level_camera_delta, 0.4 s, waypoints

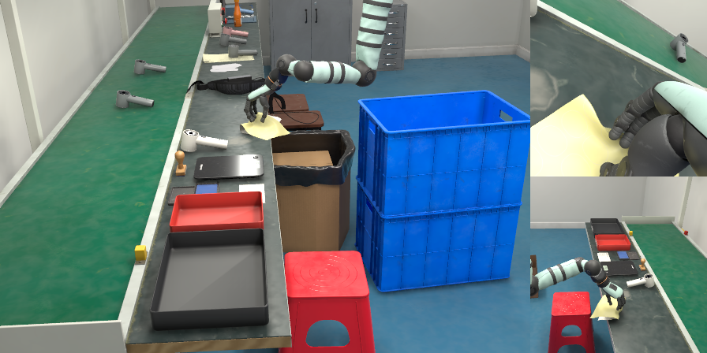R -59 754 2161, -2 100 -5, -95 0 32, 25, tips 15 27 124, 22 67 125, 5 67 125, -12 66 121, -32 68 110. Base. Camera 792, -2 42 91, 100 4 0

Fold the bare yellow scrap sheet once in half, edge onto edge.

R492524504500500499501t500500500i500501501m500500500r500501500l500500500 B500500500
